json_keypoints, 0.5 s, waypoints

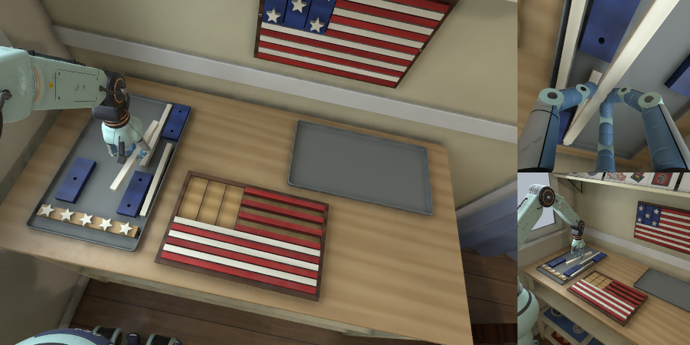R 548 19 914, 0 1 -100, 17 98 1, 10, tips 0 -18 147, 6 8 143, -7 8 142. Base. Camera 160 -308 1647, 47 -3 -88, 14 -99 10
{"arm": {"points": [547.6, 17.7, 1034.4, 545.1, 3.6, 914.3, 550.4, 33.6, 914.5], "thumb": [0.0, -18.4, 146.5], "index": [6.3, 8.3, 142.6], "middle": [-7.1, 8.2, 142.5]}, "base": [0.0, 0.0, 0.000]}

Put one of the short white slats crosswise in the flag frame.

{"arm": {"points": [516.7, -109.2, 1039.0, 506.5, -114.0, 919.1, 517.9, -97.6, 919.1], "thumb": [0.0, -4.2, 139.5], "index": [1.9, -1.4, 138.2], "middle": [-2.1, -0.4, 138.0]}, "base": [0.1, 0.1, 0.000]}
